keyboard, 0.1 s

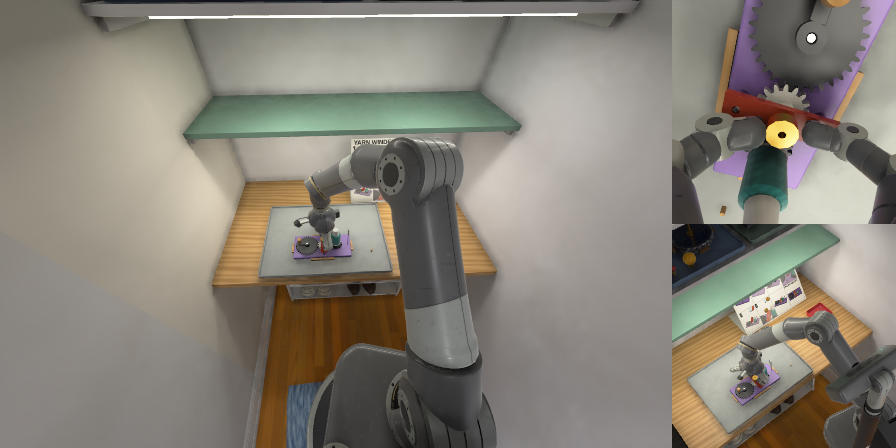R -50 727 548, 0 100 0, -31 0 95, 27, tips 0 -26 158, 30 120 161, 0 24 160, -30 113 167. Base. Camera 786, 0 75 66, 100 0 0

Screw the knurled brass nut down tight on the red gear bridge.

> s1 q5 x3 thumb 0 2 -1 middle 0 -3 -1
